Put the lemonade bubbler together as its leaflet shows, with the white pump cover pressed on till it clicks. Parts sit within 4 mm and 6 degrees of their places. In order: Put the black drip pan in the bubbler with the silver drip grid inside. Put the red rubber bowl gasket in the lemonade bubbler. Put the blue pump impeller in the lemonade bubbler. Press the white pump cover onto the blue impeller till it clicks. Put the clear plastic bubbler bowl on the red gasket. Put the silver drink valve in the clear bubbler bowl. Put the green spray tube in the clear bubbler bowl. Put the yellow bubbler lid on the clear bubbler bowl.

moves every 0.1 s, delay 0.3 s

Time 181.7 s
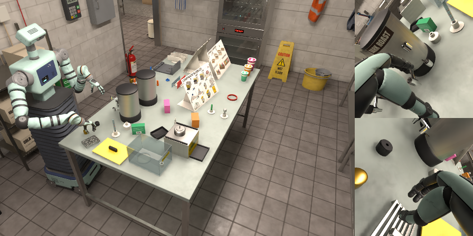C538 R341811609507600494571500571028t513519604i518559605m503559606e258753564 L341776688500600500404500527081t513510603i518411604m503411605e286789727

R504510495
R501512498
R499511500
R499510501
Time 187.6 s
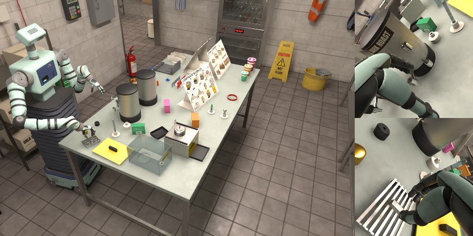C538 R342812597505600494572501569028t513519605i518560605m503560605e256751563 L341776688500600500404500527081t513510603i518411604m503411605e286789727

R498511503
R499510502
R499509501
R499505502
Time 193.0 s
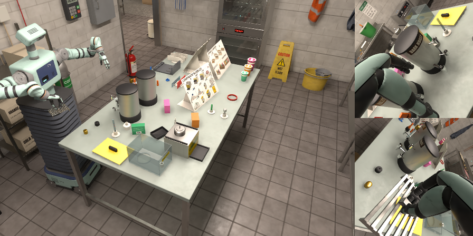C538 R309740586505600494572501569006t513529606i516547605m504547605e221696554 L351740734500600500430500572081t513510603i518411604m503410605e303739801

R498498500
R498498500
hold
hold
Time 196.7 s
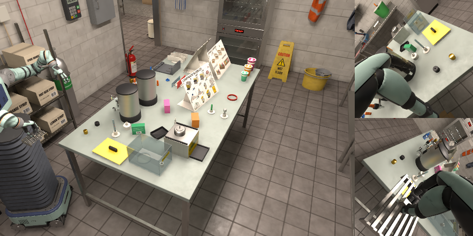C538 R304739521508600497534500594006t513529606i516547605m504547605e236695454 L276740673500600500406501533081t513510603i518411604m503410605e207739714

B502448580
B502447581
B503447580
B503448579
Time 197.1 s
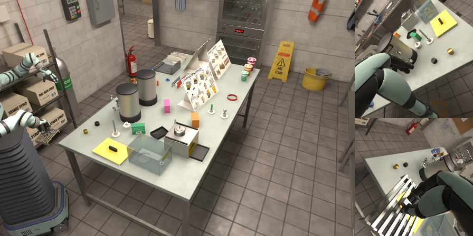C538 R320740525508600499513500599006t513529606i516547605m504547605e271695445 L259740667500600500401500512081t513510603i518411604m503410605e180739690

B502450577
B502452575
B502453571
B501456567
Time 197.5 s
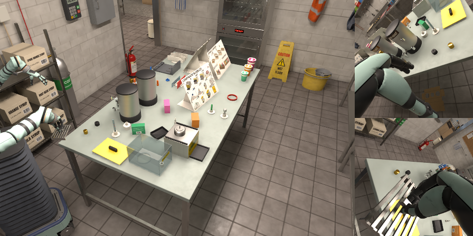C538 R336740534508600501488500599006t513529606i516547605m504547605e308695445 L243740657500600500401500487081t513510603i518411604m503410605e160739660

B501460563
B501463557
B501466551
B500471545
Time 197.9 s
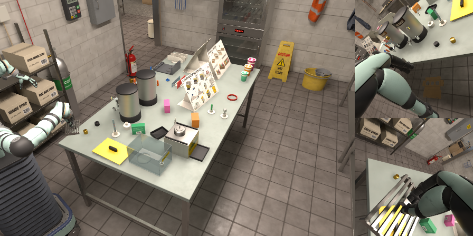C538 R348740545508600503468500595006t513529606i516547605m504547605e339695452 L230740645500600500406500467081t513510603i518411604m503410605e149739631

B500475538
B500480531
R497497500 B500485523
B500490515
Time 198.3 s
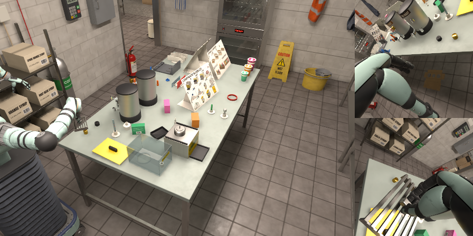C538 R354740553507600504455500589006t513529606i516547605m504547605e359695460 L224740636500600500411500454081t513510603i518411604m503410605e145739610

B500495508
B500498502
B500496500
B499493501
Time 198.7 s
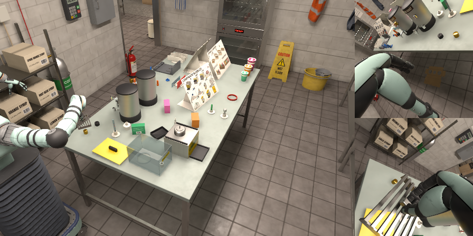C538 R356740557507600504450500587006t513529606i516547605m504547605e366695464 L221740633500600500414500449081t513510603i518411604m503410605e144739602

B499489502
B499485502
B498481503
B498477504
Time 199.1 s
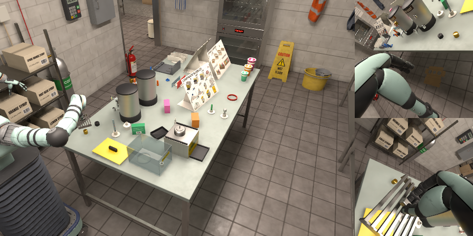C538 R357739556508600504450500586006t513529606i516547605m504547605e368695462 L222740632501600500414500449081t513510603i518411604m503410605e147738600

B498474504
B497470505
B496466506
B496463506
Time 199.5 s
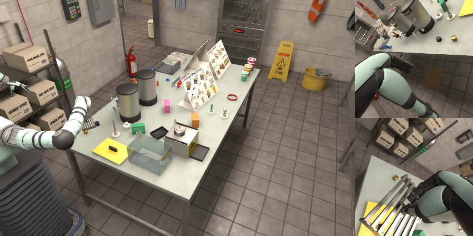C538 R366739551507600504449500586006t513529606i516547605m504547605e377695458 L230740626500600500415500448081t513510603i518411604m503410605e154738594

B496460506
B496457507
B496454508
B496451508
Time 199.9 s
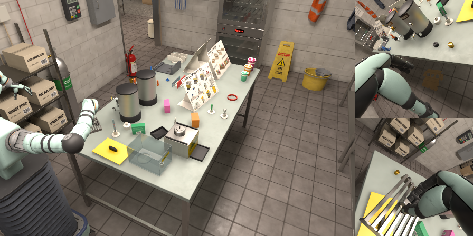C538 R378739544507600504447500585006t513529606i516547605m504547605e392695451 L241740616500600500416500446081t513510603i518411604m503410605e166738582

B496448508
B495446509
B494443510
B495440510
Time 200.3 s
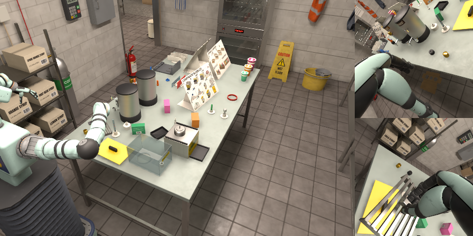C538 R396739536507600504445500583006t513529606i516547605m504547605e411695443 L257740604500600500417500444081t513510603i518411604m503410605e183739568

B495439510
B494437510
B494434511
B494433511
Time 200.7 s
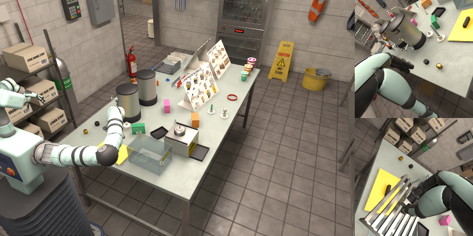C538 R417739525507600505442500582006t513529606i516547605m504547605e435695433 L276740589500600500419500442081t513510603i518411604m503410605e203738551

B494431511
B494430511
B494429512
B494428512
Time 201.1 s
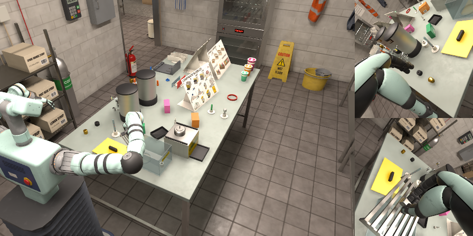C538 R441739514507600505440500580006t513529606i516547605m504547605e463695423 L298740573500600500421500439081t513510603i518411604m503410605e226739533

B493428512
B493427512
B494426512
B494427512
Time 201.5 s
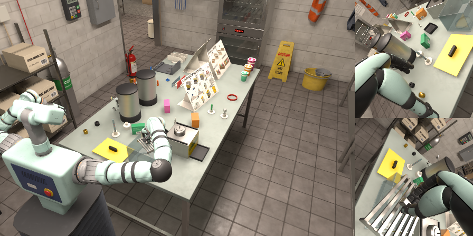C538 R468740503507600505437500577006t513529606i516547605m504547605e493695413 L323740557500600500423500436081t513510603i518411604m503410605e252739514

B493427512
B493426512
B494426512
B494428512
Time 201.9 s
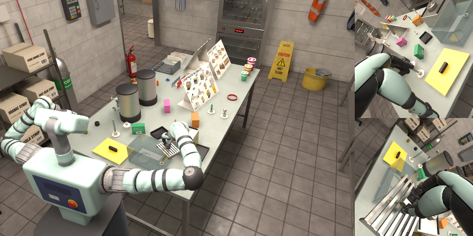C538 R496740493506600505434500575006t513529606i516547605m504547605e524695404 L349740541500600500426500433081t513510603i518411604m503410605e280739496

B494429512
B494430512
B494431511
B494432511
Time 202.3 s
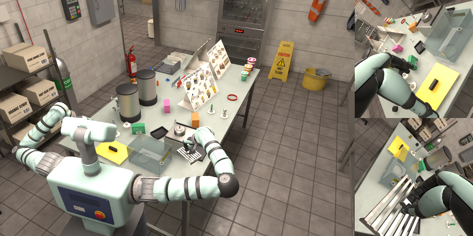C538 R524740484506600506431500572006t513529606i516547605m504547605e555695396 L375740527500600500428500430081t513510603i518411604m503410605e308739479

B494434511
B494436511
B495438510
B495440510
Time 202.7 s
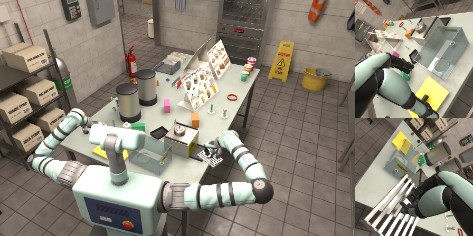C538 R550740477506600506429500570006t513529606i516547605m504547605e584695390 L400740514500600500431500428081t513510603i518411604m503410605e334739464

B495442510
B495445509
B495447508
B495450508
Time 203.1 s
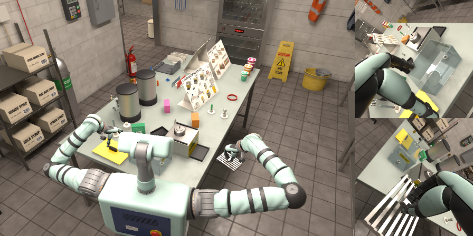C538 R576740471506600506426500567006t513529606i516547605m504547605e611695386 L425740503500600500433500425081t513510603i518411604m503410605e358739452

B495453508
B496456508
B497459507
B497462506
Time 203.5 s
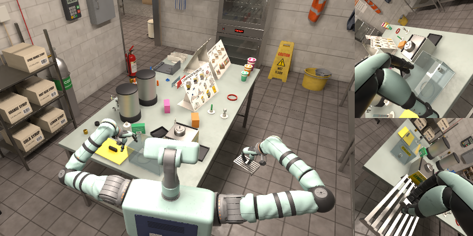C538 R593740467505600506425500566006t513529606i516547605m504547605e633695382 L441740496500600500435500424081t513510603i518411604m503410605e378738442

B497466505
B497469505
B497472505
B497476504
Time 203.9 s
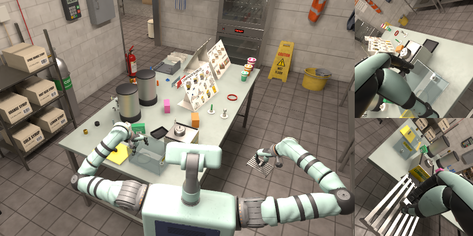C538 R609740465505600506423500564006t513529606i516547605m504547605e649695380 L456740490500600500437500423081t513510603i518411604m503410605e394739435

B498480503
B499484503
B498487501
B498489500
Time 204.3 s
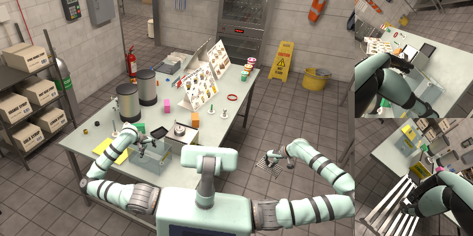C538 R618739463505600507422500563006t513529606i516547605m504547605e660695379 L465739486500600500438500422081t513510603i518411604m503410605e404739431

B498493499
B499496501
B500494508
B501487521
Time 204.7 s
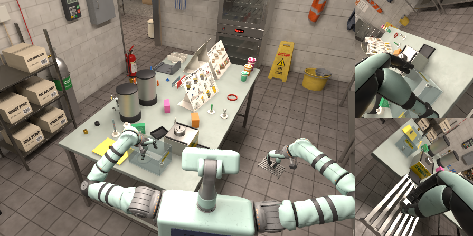C538 R621739462506600507422500563006t513529606i516547605m504547605e664696380 L468740484500600500438501422081t513510603i518411604m503410605e408738431

B503479535
B505472547
B507466557
B509461565
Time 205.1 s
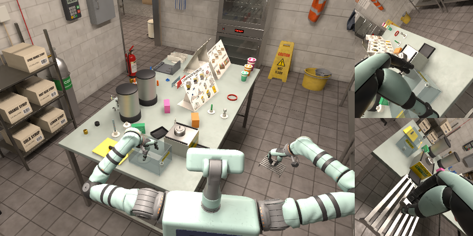C538 R621739468505600507418500558006t513529606i516547605m504547605e670696387 L467740481500600500443500418081t513510603i518411604m503410605e412738423

B510458571
B513455576
B511455573
B509456569
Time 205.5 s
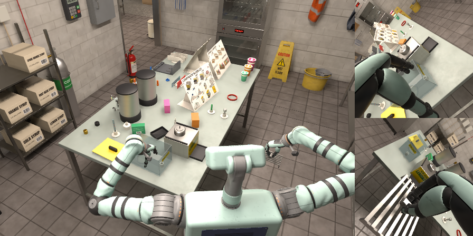C538 R618739486504600507409501541006t513529606i516547605m504547605e683693413 L465740469501600500460500408081t513510603i518411604m503410605e423738398

R515500491 B507459563
R498500499499499500500 L493502504499500499500 B506464557
R483499506 B505471548
R480497507 B504479536
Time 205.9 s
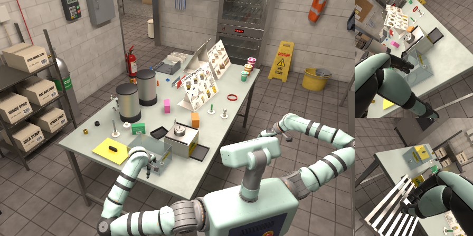C538 R621739502501600509402499521006t513529606i516547605m504547605e692692446 L474738452498600501481501402081t513510603i518411604m503410605e441737376

L490502499 B503487523
B502494510
B501496502
B502493501
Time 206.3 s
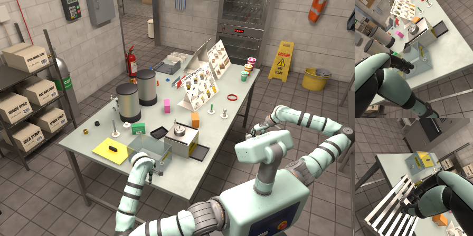C538 R610740515501600507400501508006t513529606i516547605m504547605e693696468 L470741448501600499492499400081t513510603i518411604m503410605e453739366

B505488502
R501501504500500500500 B508483503
R501502506 B511478504
L502499504 B513472505
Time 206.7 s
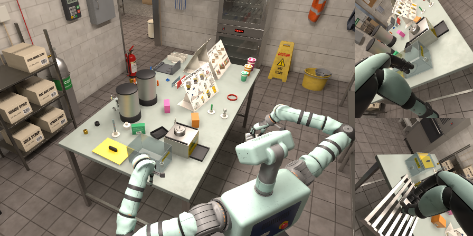C538 R613739515501600509400500508006t513529606i516547605m504547605e695695471 L474740448500600500493500400081t513510603i518411604m503410605e455738368

B515467506
B519462507
B521457508
B521455509
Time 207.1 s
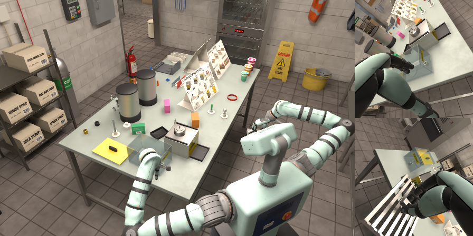C538 R619740529501600508400500506006t513529606i516547605m504547605e702695482 L481740459500600499494499400081t513510603i518411604m503410605e464738376

B522452509
B523449509
B525446510
B527443511
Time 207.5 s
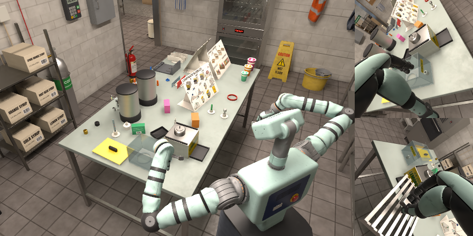C538 R630739544501600509400500503006t513529606i516547605m504547605e714693502 L494739471500600500497500400081t513510603i518411604m503410605e480739388

B529440512
B529438512
B530437512
B530437512
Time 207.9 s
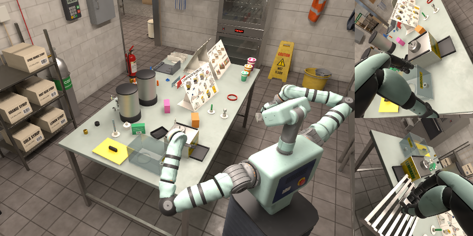C538 R644740573500600508400500500006t513529606i516547605m504547605e728693529 L511739495500600499501499400081t513510603i518411604m503410605e497739406

B530436512
B531435512
B532435512
B531435513
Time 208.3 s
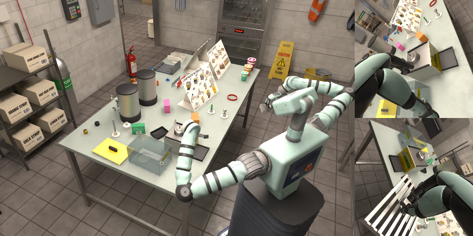C538 R657739597500600509400501496006t513529606i516547605m504547605e742695560 L526740514500600500505500400081t513510603i518411604m503410605e516738430

B530437512
B529439511
B527441511
B526444511
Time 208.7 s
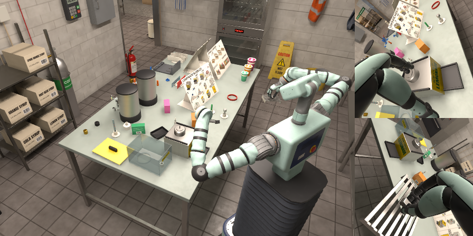C538 R668740625499600508400500492006t513529606i516547605m504547605e756695591 L541740537500600499508499400081t513510603i518411604m503410605e534738453

B526447511
B524449510
B522452509
B521457508
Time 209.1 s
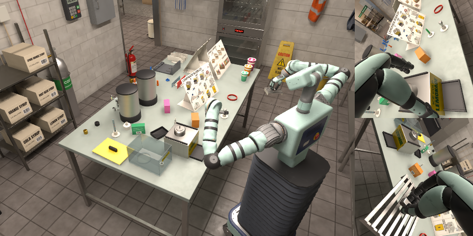C538 R678740648499600508401500489006t513529606i516547605m504547605e767695619 L553740556500600500511500401081t513510603i518411604m503410605e550738473

B519461507
B516465507
B514470506
B512475505
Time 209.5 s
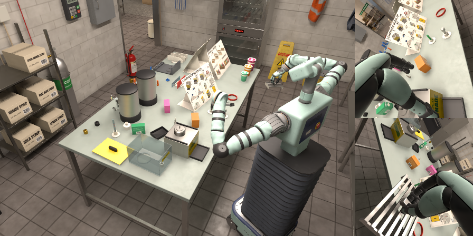C538 R685740668499600508401500487006t513529606i516547605m504547605e775695641 L563740573500600500514500401081t513510603i518411604m503410605e562738490

B509480504
B507485503
B505490502
B502495500
